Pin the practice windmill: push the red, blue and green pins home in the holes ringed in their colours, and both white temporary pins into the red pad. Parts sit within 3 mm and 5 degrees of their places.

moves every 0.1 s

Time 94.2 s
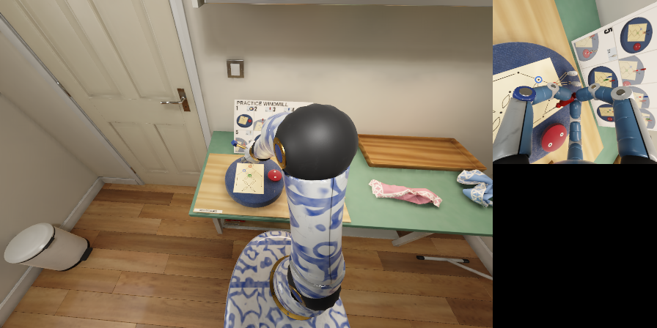C550 R510646384486574566579468552011t500486632i510505632m488508633e523540288 E500550

R501501501513501501500
R501501501513501501500
R501501500512500502500
R502502500512500502500
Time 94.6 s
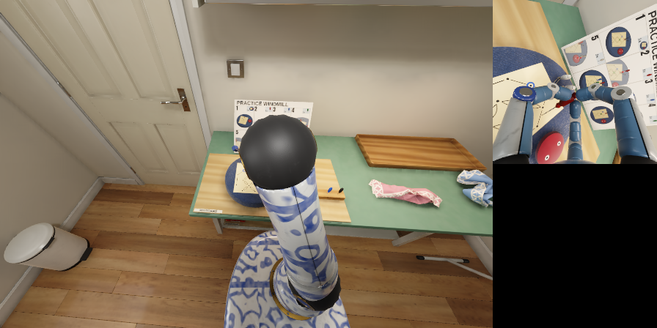C550 R510646385484560578580462545010t500486632i510505632m488508633e513543287 E500550

R501503500512500502500i498500499m503496497
R500502500512500502500i499501500m502496498
R500502500511500502500e478515509
R500502500511500502500t500501500m502497498
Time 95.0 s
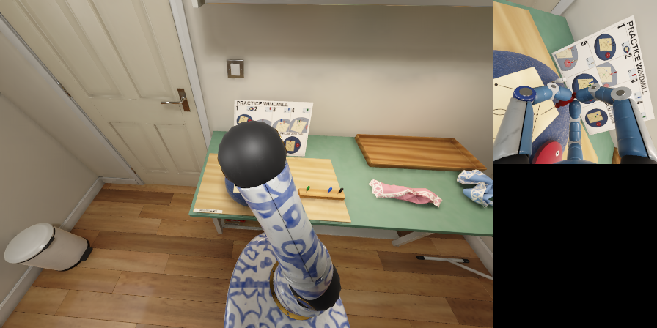C550 R510646385483545587582457538010t500486632i509506632m488507633e504548291 E500550

R500502500511500501500i499499499
R501502500510501501500
R500502500510500502500t500503499m504497498
R500502500510500502500
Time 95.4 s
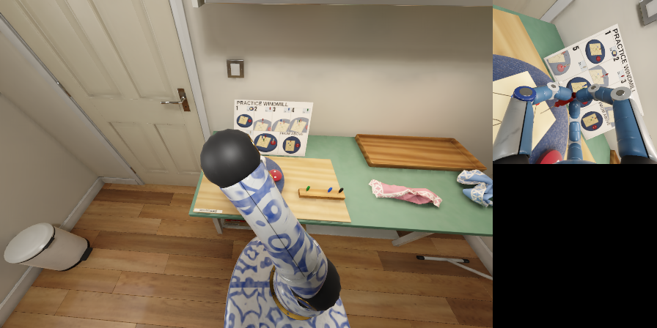C550 R510647385482531593583453531010t500486633i509505631m488507632e497555296 E500550

R500502500510500502500
R500502500509500502500t500502499m502498498
R500502501508500502500t500501499i500500501
R500502501508500501500
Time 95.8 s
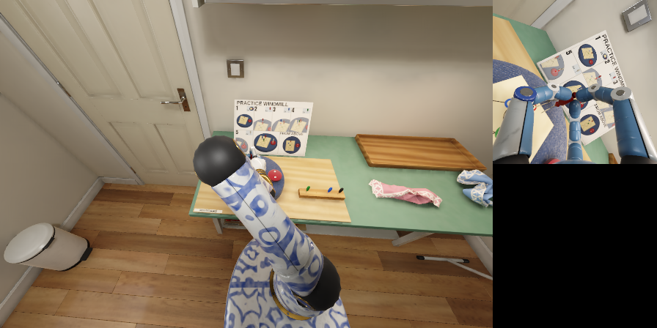C550 R510647385482520596584452526010t500486633i509505631m488507633e491563301 E500550

R500501500508500501500m501499499
R500501499507500501500
R500501499506500501500e490517506
R500501500505500501500
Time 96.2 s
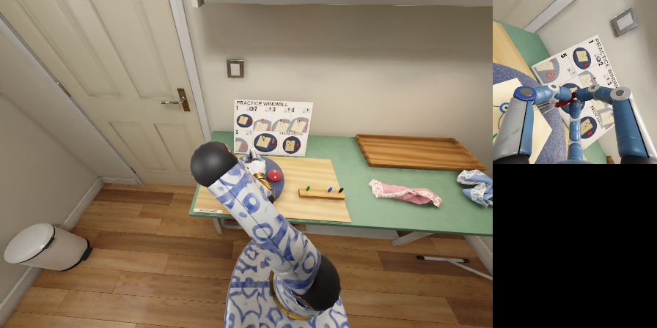C550 R510648385481508598585451520010t500486632i509505632m488507633e487570305 E500550

R500500500505500501500i501500500
R500500500504500501500
R500501500503500501500
R500500501503500500500
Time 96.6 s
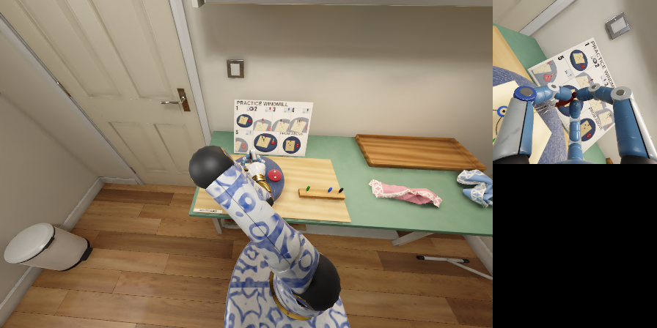C550 R510648386481502598585451517010t500486632i510505632m488507633e485574307 E500550

R501500501502500500500i499500500
hold
Rm502498499
hold
